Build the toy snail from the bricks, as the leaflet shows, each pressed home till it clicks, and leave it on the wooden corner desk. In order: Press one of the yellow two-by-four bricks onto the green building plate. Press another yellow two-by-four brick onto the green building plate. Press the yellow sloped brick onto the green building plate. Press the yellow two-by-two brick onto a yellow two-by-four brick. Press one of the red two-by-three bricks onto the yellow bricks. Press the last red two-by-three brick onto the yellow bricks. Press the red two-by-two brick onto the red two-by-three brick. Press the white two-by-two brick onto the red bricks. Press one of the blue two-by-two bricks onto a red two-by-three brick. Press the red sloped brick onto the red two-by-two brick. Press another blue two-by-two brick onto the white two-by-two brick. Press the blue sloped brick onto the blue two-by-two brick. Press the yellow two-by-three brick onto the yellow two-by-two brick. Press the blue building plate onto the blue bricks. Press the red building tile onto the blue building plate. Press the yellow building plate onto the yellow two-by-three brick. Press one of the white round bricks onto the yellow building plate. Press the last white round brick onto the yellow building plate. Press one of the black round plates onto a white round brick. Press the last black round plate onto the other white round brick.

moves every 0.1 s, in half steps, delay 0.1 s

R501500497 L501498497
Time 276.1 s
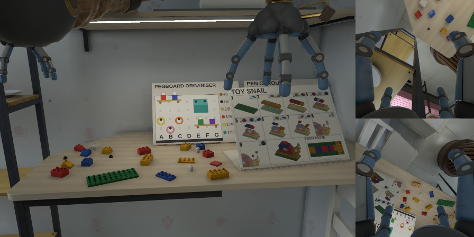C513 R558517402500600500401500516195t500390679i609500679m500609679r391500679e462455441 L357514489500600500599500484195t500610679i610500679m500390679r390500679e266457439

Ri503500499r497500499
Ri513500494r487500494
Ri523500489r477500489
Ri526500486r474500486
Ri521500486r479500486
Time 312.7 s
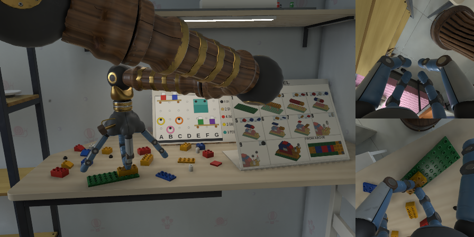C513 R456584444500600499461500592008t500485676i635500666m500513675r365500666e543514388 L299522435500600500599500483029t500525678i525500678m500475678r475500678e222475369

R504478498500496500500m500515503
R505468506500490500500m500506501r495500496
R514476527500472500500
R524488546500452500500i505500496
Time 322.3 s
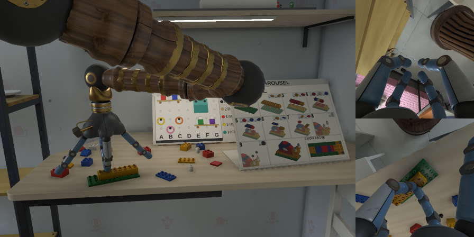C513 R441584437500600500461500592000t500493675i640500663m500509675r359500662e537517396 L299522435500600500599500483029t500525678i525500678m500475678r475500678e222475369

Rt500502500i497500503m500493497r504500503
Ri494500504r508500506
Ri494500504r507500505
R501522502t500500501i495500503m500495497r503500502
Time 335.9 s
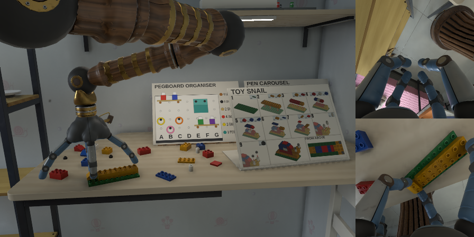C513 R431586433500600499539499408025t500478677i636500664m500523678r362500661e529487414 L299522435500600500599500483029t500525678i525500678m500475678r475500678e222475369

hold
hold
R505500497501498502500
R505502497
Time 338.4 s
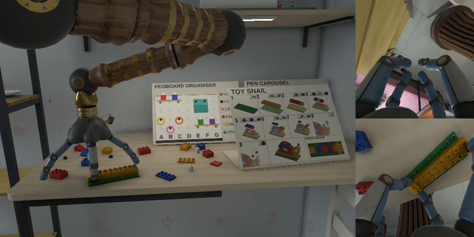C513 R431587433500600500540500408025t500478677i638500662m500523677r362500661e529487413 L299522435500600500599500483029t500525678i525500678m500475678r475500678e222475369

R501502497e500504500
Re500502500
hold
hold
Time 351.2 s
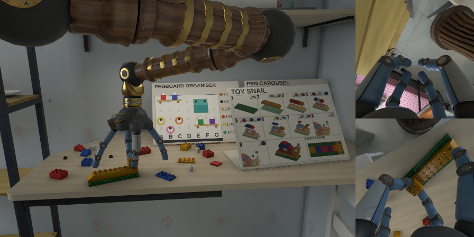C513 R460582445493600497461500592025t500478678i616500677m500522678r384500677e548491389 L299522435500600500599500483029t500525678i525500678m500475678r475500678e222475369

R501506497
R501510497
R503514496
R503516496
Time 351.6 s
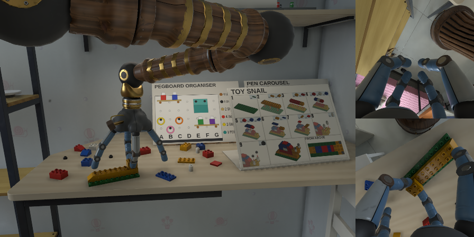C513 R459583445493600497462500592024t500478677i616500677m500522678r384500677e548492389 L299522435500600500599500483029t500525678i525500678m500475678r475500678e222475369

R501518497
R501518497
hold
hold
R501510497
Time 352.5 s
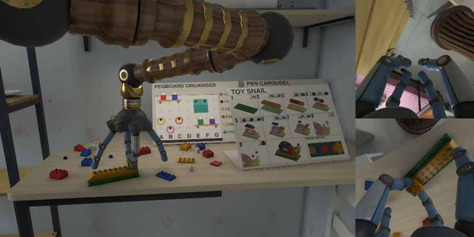C513 R459583445493600497462500592025t500478677i616500677m500523677r384500677e548492389 L299522435500600500599500483029t500525678i525500678m500475678r475500678e222475369

R504494498
R504500498
R502504499
R501506497
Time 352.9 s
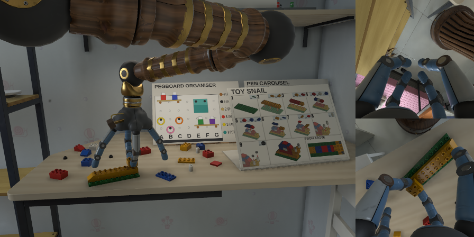C513 R460582445493600497462500592025t500478677i616500677m500523677r384500677e548492389 L299522435500600500599500483029t500525678i525500678m500475678r475500678e222475369

R501504497
hold
hold
R501506497
R501512497
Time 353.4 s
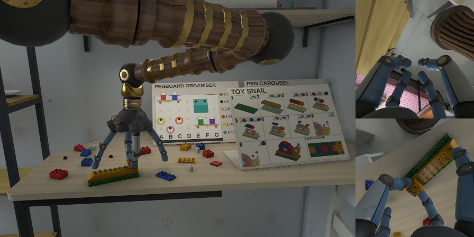C513 R460583445493600497462500592025t500478677i616500677m500523677r384500677e548492389 L299522435500600500599500483029t500525678i525500678m500475678r475500678e222475369

R501512497e495500507
R502514499e495502507
R502512499
hold
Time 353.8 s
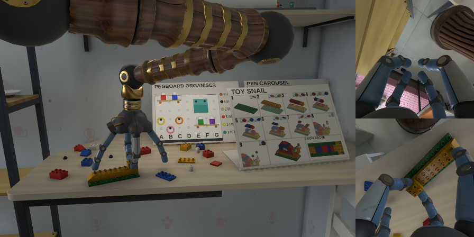C513 R460585445494600497462500592025t500478677i616500677m500523677r384500677e548492389 L299522435500600500599500483029t500525678i525500678m500475678r475500678e222475369

hold
R501504497t500510495m500484492
R501498497t500500501m500499500
R502498499t500499500m500501500
R502498499t500499499m500501499
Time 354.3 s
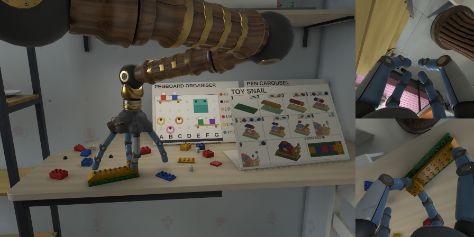C513 R460584445493600497462500592027t500477678i616500677m500524678r384500677e548492389 L299522435500600500599500483029t500525678i525500678m500475678r475500678e222475369

Rt500499499m500501499
R503494496t500498499m500502499
R503482496t500493500i512500493m500507500r488500494
R500468500t500492501i517500491m500507501r483500491
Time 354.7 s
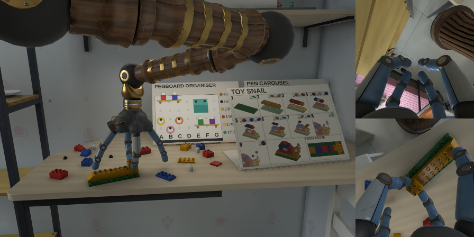C513 R460583445493600497462500592032t500475677i616500677m500526677r384500677e548492389 L299522435500600500599500483029t500525678i525500678m500475678r475500678e222475369

R500458518500498500500i520500488r483500490
R502458539i516500489r485500489
R503468563501496497500t500499501i513500490m500501501r487500490e477478539
R504482581503496496500i509500493r490500492e466484551
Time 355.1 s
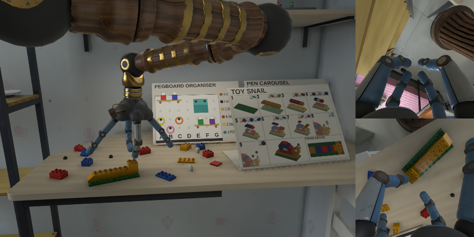C513 R460575452494600497460500592045t500467678i639500664m500532678r363500665e547488391 L299522435500600500599500483029t500525678i525500678m500475678r475500678e222475369

R504490590503496496500r494500495e464488552
R505494592503494496500
R505496589503494496500i501500499
R506500587503496496500e458502549
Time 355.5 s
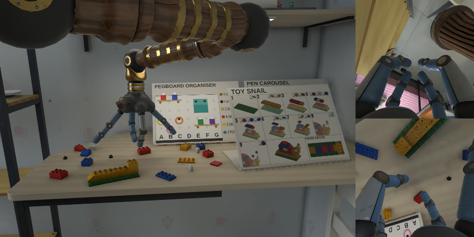C513 R461573470496600498457501590046t500467679i645500659m500533679r355500658e540485402 L299522435500600500599500483029t500525678i525500678m500475678r475500678e222475369

R508508586504496495500e457502547
R509516583504496495500e454512546
R508528563i502500498e462522535
R508536541504498498500e473522523
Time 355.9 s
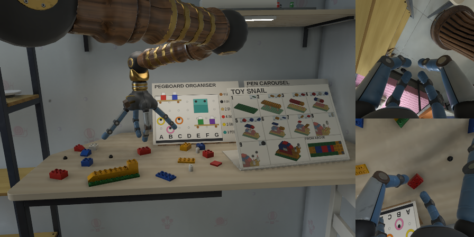C513 R462575492499600498454501589046t500467679i644500659m500533679r355500658e530486413 L299522435500600500599500483029t500525678i525500678m500475678r475500678e222475369

R505534518e484520513
R502522504
hold
R503502496
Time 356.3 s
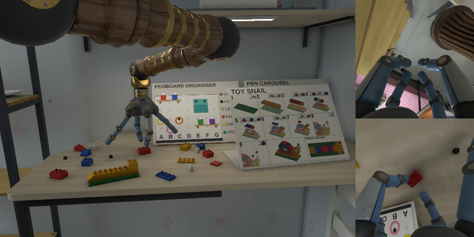C513 R463582496500600499453501588046t500467679i644500659m500533679r355500658e526490416 L299522435500600500599500483029t500525678i525500678m500475678r475500678e222474369

hold
hold
R500522491
R502540486
R503536487
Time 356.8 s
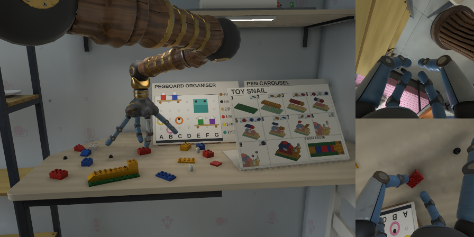C513 R463584495500600499453500588046t500467679i644500659m500533679r355500658e526491415 L299522435500600500599500483029t500525678i525500678m500475678r475500678e222475369

R502522495
R501510497
hold
hold
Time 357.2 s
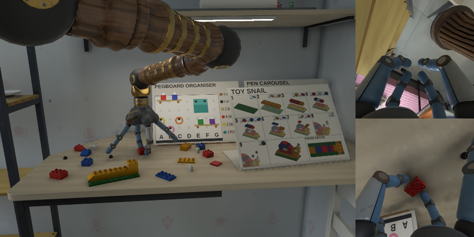C513 R463590494500600499453500588046t500467679i644500659m500533679r355500658e527495415 L299522435500600500599500483029t500525678i525500678m500475678r475500678e222475369

R501500497t500503500i502500498m500497500
Rt500508500m500492500
R501502497t500512500m500488500
Rt500512500m500488500
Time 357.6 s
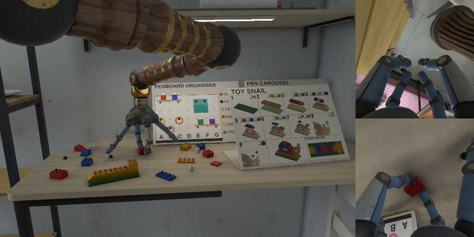C513 R463590494500600500453500588036t500472679i643500660m500528679r355500658e526495415 L299522435500600500599500483029t500525678i525500678m500475678r475500678e222475369

Rt500503499m500495498
R501496497t500510493i499500500m500484490r505500504
R501492497t500518488i496500503m500473482r508500506e495492507
R502484499t500521487i493500505m500471481r508500506
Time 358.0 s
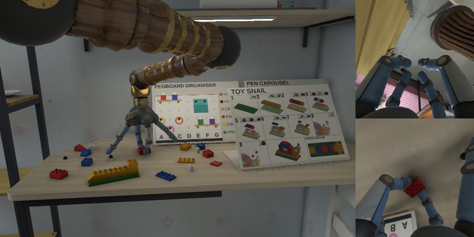C513 R462590494500600500453500588026t500477678i640500662m500523678r357500660e526495415 L299522435500600500599500483029t500525678i525500678m500475678r475500678e222475369

R501468497t500521487i494500504m500471481r508500506
R500454491t500521487i496500502m500470481r508500506
R494442471r508500505
R490438449500502500500i502500499r508500505e520462485
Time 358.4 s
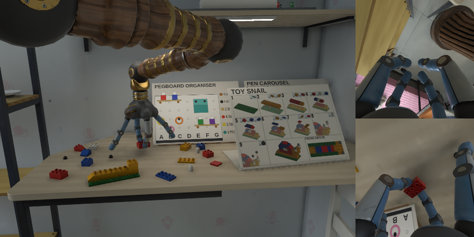C513 R462582493500600500453500588025t500478678i627500673m500522678r367500668e528491414 L299522435500600500599500483029t500525678i525500678m500475678r475500678e222475369

R483452428500504500500r508500505e525468478
R478470413500504500500r508500505e528484472
R476484405498504501500r508500504e525492474
R477490402498506501500r508500504e523490475
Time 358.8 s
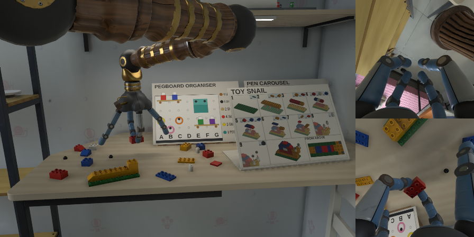C513 R457573476500600501455499590025t500478678i629500671m500522678r377500673e534484409 L299522435500600500599500483029t500525678i525500678m500475678r475500678e222475369

R478496404
R478500404498504501500
R478506401496506502500e518508477
R479512403e513508482
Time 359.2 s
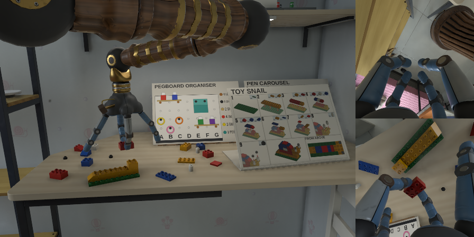C513 R452572455500600501459499591025t500478678i629500671m500522678r383500677e540483402 L299522435500600500599500483029t500525678i525500678m500475678r475500678e222475369

R483524423498504501500e506514490
R488534450e499522498
R494532476e496522502
R499524494e496520502
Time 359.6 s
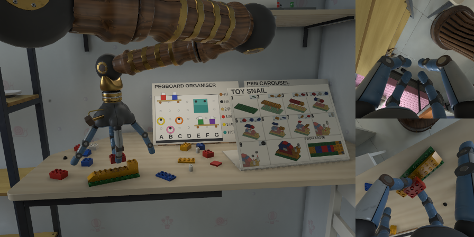C513 R448578441500600501461499592025t500478678i629500671m500522678r384500677e542486399 L299522435500600500599500483029t500525678i525500678m500475678r475500678e222475369

R501512497
hold
hold
R507504501
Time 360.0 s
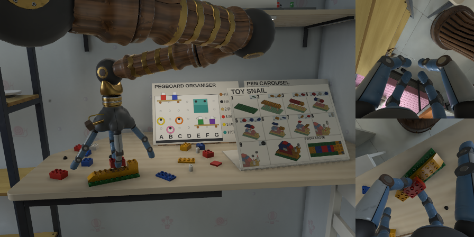C513 R448580441500600500461500592025t500478678i629500671m500522678r384500677e542488399 L299522435500600500599500483029t500525678i525500678m500475678r475500678e222475369

R513512503
R512510501
R506506499
R504502498
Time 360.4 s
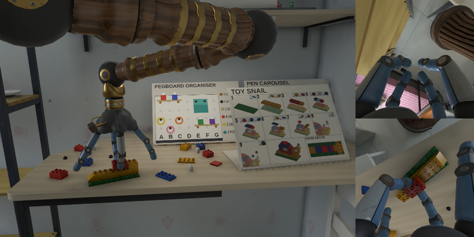C513 R450582442500600500461500592025t500478678i629500671m500522678r384500677e542489398 L299522435500600500599500483029t500525678i525500678m500475678r475500678e222475369

hold
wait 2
R503500496
R503504496
R503508496
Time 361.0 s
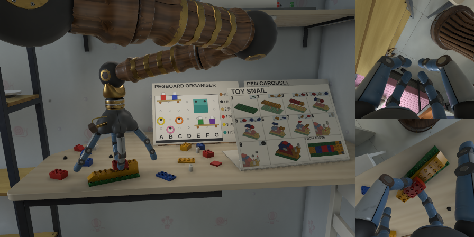C513 R450583441500600500461500592025t500478678i629500671m500522678r384500677e542490398 L299522435500600500599500483029t500525678i525500678m500475678r475500678e222475369

R503510496
R503514496
R501518497
R502518499
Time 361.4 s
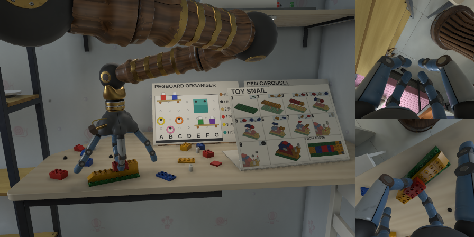C513 R450584441500600500461500592024t500478677i629500671m500523678r384500677e543491398 L299522435500600500599500483029t500525678i525500678m500475678r475500678e222475369

R502516499
hold
hold
R501506497t500511495m500484492
R501500497t500500501m500499500
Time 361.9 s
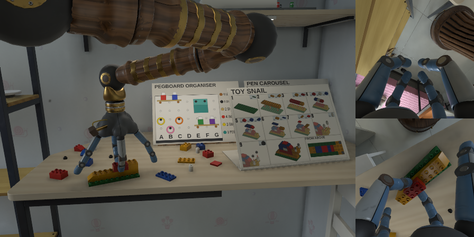C513 R450585441500600500461500592024t500478677i629500671m500522677r384500677e542491398 L299522435500600500599500483029t500525678i525500678m500475678r475500678e222475369

R502498499t500499500m500501500
Rt500499499
R501498497t500499499m500501500
R501494497t500498499m500502499
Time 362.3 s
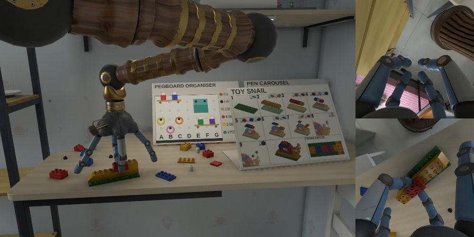C513 R450584442500600500461500592029t500476678i629500671m500525678r384500677e542491398 L299522435500600500599500483029t500525678i525500678m500475678r475500678e222475369

R501482497t500492500i507500495m500508500r488500494
R498468496500502500500t500492501r483500491e495478507
R480458497499508498500i506500495m500506501r483500490e483472524
R457454500498518496500i506500495r484500489
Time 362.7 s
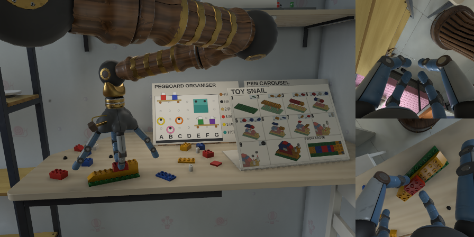C513 R450581441500600500462500592042t500469678i634500668m500530678r374500672e542489398 L299522435500600500599500483029t500525678i525500678m500475678r475500678e222475369

R433466501498526496500r487500490
R416482503499532494500i508500494r491500492
R410492499499536494500r495500496e418508580
R409496497499536494500i505500496e413508576
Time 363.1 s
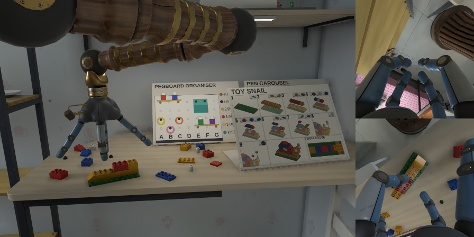C513 R436573442503600499480502598046t500467678i636500666m500533678r357500660e532487411 L299522435500600500599500483029t500525678i525500678m500475678r475500678e222475369

R409498497502536495500i505500496e408512570
R410502499502536495500i505500496e407514564
R409508502502536495500i505500496e404516558
R411516501502534495500i504500497e400524551
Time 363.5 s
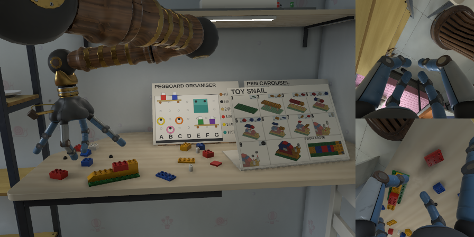C513 R415573442508600497509502600046t500467678i642500661m500533678r354500658e511489427 L299522435500600500599500483029t500525678i525500678m500475678r475500678e222474369

R430526500503526496500e423526535
R457536500503518496500e447526520
R480530497502510499500
R495520496
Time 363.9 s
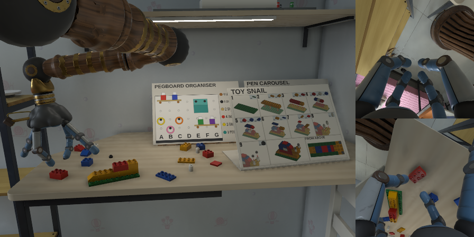C513 R400579443512599496531500595046t500467678i645500658m500533678r354500658e494494435 L299522435500600500599500483029t500525678i525500678m500475678r475500678e222474369

R503510496
hold
hold
hold
